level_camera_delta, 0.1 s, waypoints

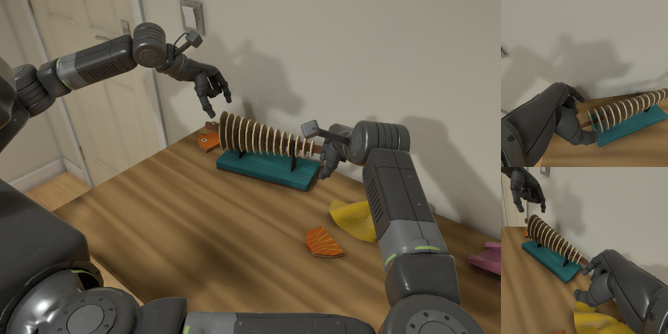R 134 474 655, -26 92 29, 16 -26 95, 20, tips 15 22 125, 15 71 126, 6 44 74, -10 40 66, -21 39 60. L -91 438 870, 38 91 -19, -44 0 -90, 45, tips 15 -6 124, 15 -88 126, 6 -44 74, -9 -41 65, -21 -39 60. Base. Camera 604, -2 59 81, 100 4 0

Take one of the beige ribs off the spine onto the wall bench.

R499486576486517512499t500500499i500499500m500500499r501500500l500500500 L500500500500500500501t500500500i500499500m500500500r500500500l500500500 B500499500
